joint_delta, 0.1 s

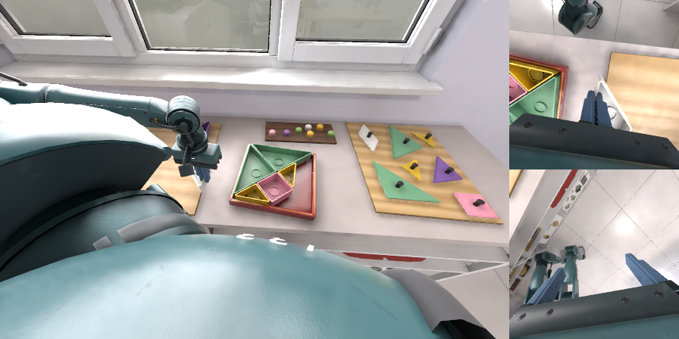R joints 47 91 -17 125 -71 114 -142, 287 -385 310, 0 0 -100, 0 -100 0, 110. L joints 81 101 -100 138 -103 77 67, 248 372 98, 0 0 -100, -48 88 0, 2. Torso joints 342. Base. Head 40 50. Camera 88 50 525, 49 41 -77, 64 -77 0

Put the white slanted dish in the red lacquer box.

R500501500500500500499500 L500403514479504515508498
